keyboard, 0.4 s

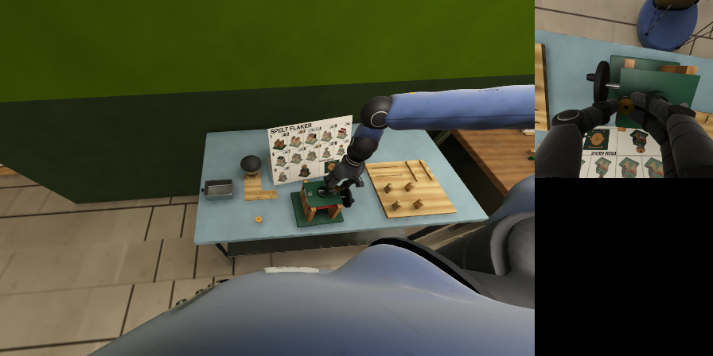R 291 711 414, 0 100 0, -99 0 -17, 17, tips 0 -19 177, 15 20 178, -15 20 178. Base. Camera 887, 0 84 54, 100 0 0

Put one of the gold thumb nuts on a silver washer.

> f1 e29 x15
